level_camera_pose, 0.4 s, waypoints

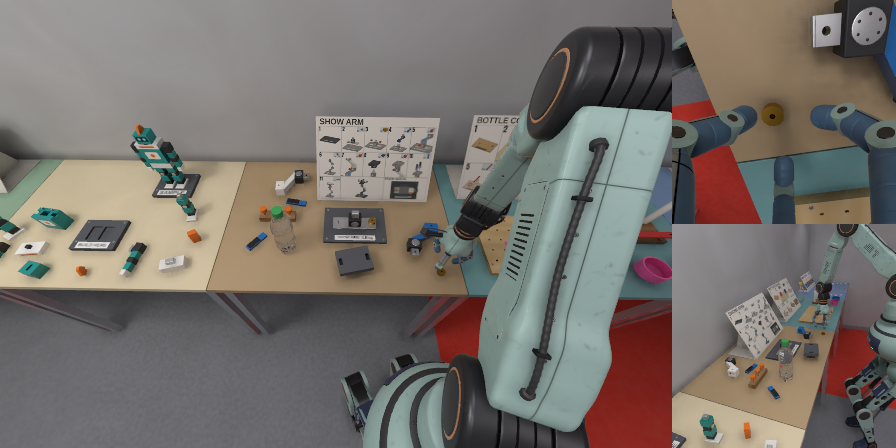R 327 707 371, -1 100 0, 66 1 75, 48, tips 0 -32 147, 28 16 147, -28 16 147. Base. Camera 780, 0 82 58, 100 0 0
R582677343499600500566501575048t500500500i500500500m500500500 B500500500

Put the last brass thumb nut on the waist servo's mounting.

R584681339500600499567501574048
